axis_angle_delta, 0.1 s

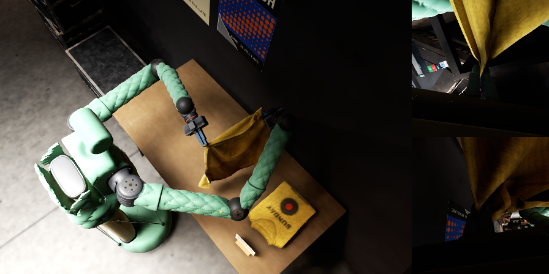R 853 -381 651, 14 70 -70, -99 10 -10, 3. L 480 -352 740, -20 -96 -21, 81 -28 51, 4. Base. Camera 95 -910 2184, 26 36 -90, 78 -62 -3

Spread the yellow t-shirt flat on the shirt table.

right position: 0.0 0.0 0.0; gripper: 0.0
left position: 0.0 0.0 0.0; rotation: 0.43 0.33 -0.84 0.1; gripper: 0.0
base: 0.0 0.0 0.0
